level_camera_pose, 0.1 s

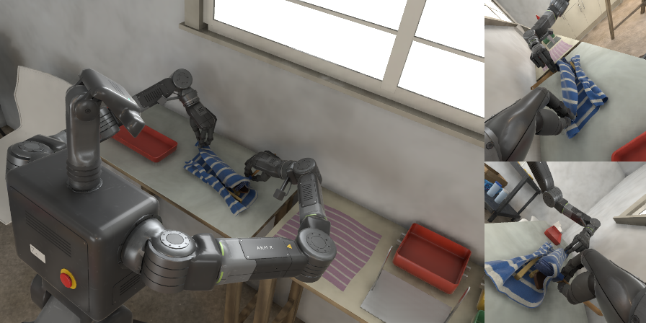R 93 925 1042, -32 86 40, -75 -49 45, 3, tips 15 37 123, 22 56 125, 7 54 125, -10 43 56, -22 41 51. L -77 923 1200, 5 100 -4, -76 6 65, 0, tips 13 -45 124, 25 -51 126, 7 -54 127, -10 -43 56, -22 -42 51. Base. Camera 1757, 4 64 77, 100 -7 0
R523731511468586540425451545003t500500500i500500500m500500500r500500500l500500500 L481731550505600496424506565000t500500500i500500500m500500500r500500500l500500500 B500500500

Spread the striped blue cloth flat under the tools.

R523731511469586540422453542000t503534482i498478489m497480487 Lt507461477i492523488m496524485
